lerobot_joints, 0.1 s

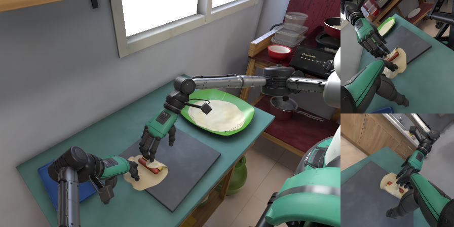R joints 74 22 -71 87 90 -61 -35, 485 85 61, 0 10 -100, 0 100 10, 81, tips 15 -1 125, 21 95 125, 4 95 125, -13 95 121, -28 95 107. L joints 69 62 -68 90 109 -71 -69, 492 247 30, 0 3 -100, -3 100 3, 92, tips 15 7 125, 24 -100 126, 6 -100 125, -10 -40 66, -21 -39 59. Torso joints 229. Base. Camera 150 411 611, 51 -57 -65, -74 -67 0
{"right_j1.pos": 73.7, "right_j2.pos": 22.2, "right_j3.pos": -71.5, "right_j4.pos": 86.8, "right_j5.pos": 90.0, "right_j6.pos": -60.5, "right_j7.pos": -35.2, "right_grip.pos": 85, "right_thumb_x.pos": 15.0, "right_thumb_y.pos": -1.5, "right_thumb_z.pos": 124.6, "right_index_x.pos": 21.0, "right_index_y.pos": 94.7, "right_index_z.pos": 125.1, "right_middle_x.pos": 4.3, "right_middle_y.pos": 95.3, "right_middle_z.pos": 125.2, "right_ring_x.pos": -12.7, "right_ring_y.pos": 95.2, "right_ring_z.pos": 121.3, "right_little_x.pos": -27.5, "right_little_y.pos": 94.6, "right_little_z.pos": 107.2, "left_j1.pos": 69.4, "left_j2.pos": 61.8, "left_j3.pos": -68.4, "left_j4.pos": 90.4, "left_j5.pos": 109.2, "left_j6.pos": -70.7, "left_j7.pos": -68.6, "left_grip.pos": 96, "left_thumb_x.pos": 14.6, "left_thumb_y.pos": 7.0, "left_thumb_z.pos": 124.5, "left_index_x.pos": 23.7, "left_index_y.pos": -99.9, "left_index_z.pos": 125.9, "left_middle_x.pos": 6.1, "left_middle_y.pos": -100.3, "left_middle_z.pos": 125.2, "left_ring_x.pos": -9.7, "left_ring_y.pos": -40.2, "left_ring_z.pos": 65.7, "left_little_x.pos": -20.9, "left_little_y.pos": -39.3, "left_little_z.pos": 59.5, "t1.pos": 229.1, "forward.pos": 0.0, "left.pos": 0.0, "turn_left.pos": 0.0}

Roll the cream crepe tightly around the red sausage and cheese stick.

{"right_j1.pos": 73.6, "right_j2.pos": 22.2, "right_j3.pos": -71.5, "right_j4.pos": 86.7, "right_j5.pos": 90.0, "right_j6.pos": -60.5, "right_j7.pos": -35.3, "right_grip.pos": 85, "right_thumb_x.pos": 15.1, "right_thumb_y.pos": -0.8, "right_thumb_z.pos": 124.6, "right_index_x.pos": 21.0, "right_index_y.pos": 94.3, "right_index_z.pos": 125.1, "right_middle_x.pos": 4.3, "right_middle_y.pos": 95.0, "right_middle_z.pos": 125.2, "right_ring_x.pos": -12.6, "right_ring_y.pos": 95.4, "right_ring_z.pos": 121.3, "right_little_x.pos": -27.8, "right_little_y.pos": 96.6, "right_little_z.pos": 106.9, "left_j1.pos": 69.3, "left_j2.pos": 61.7, "left_j3.pos": -68.5, "left_j4.pos": 90.8, "left_j5.pos": 108.8, "left_j6.pos": -70.5, "left_j7.pos": -68.1, "left_grip.pos": 91, "left_thumb_x.pos": 14.6, "left_thumb_y.pos": 4.1, "left_thumb_z.pos": 125.0, "left_index_x.pos": 23.6, "left_index_y.pos": -99.3, "left_index_z.pos": 125.8, "left_middle_x.pos": 6.0, "left_middle_y.pos": -98.8, "left_middle_z.pos": 126.0, "left_ring_x.pos": -9.8, "left_ring_y.pos": -40.2, "left_ring_z.pos": 65.3, "left_little_x.pos": -20.8, "left_little_y.pos": -39.2, "left_little_z.pos": 58.5, "t1.pos": 229.0, "forward.pos": 0.1, "left.pos": 0.0, "turn_left.pos": 0.0}
